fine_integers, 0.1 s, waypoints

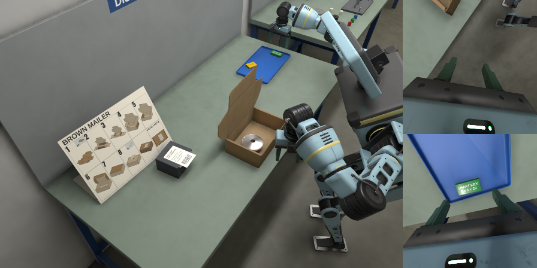R 420 -705 82, 0 1 -100, 85 -53 0, 99. L 440 300 190, -1 0 -100, -100 2 1, 60. Base. Camera 641 1089 1102, 10 -69 -72, -99 -13 -2
42013,-70548,8214,-27422,-15229,-29,9858,44046,29969,19040,21947,-22397,-131,5975,0,0,0

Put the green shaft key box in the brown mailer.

42314,-69952,3863,-27454,-15223,-32,9858,44088,29952,19021,21946,-22397,-132,5975,5,-26,-5
